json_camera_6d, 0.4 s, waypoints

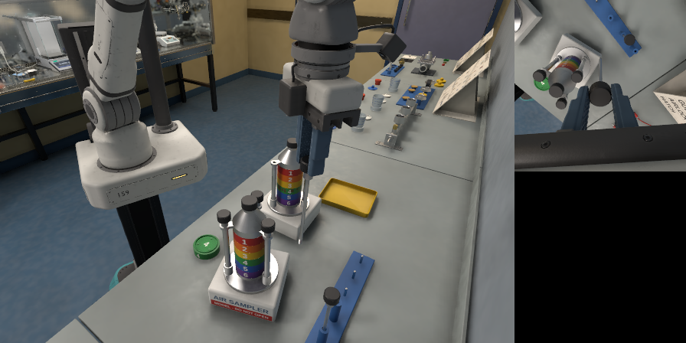R 73 -16 409, 0 82 57, 34 53 -78, 25. Base. Camera 613, 0 -83 -56
{"arm": {"position": [0.073, -0.016, 0.409], "rotation": [0.941, -0.193, 0.276, 0.337, 0.532, -0.777], "gripper": 0.025}, "base": [0.000, 0.000, 0.000]}

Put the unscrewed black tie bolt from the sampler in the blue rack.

{"arm": {"position": [0.084, 0.101, 0.379], "rotation": [0.972, 0.127, -0.196, -0.233, 0.547, -0.804], "gripper": 0.020}, "base": [0.000, 0.000, 0.000]}
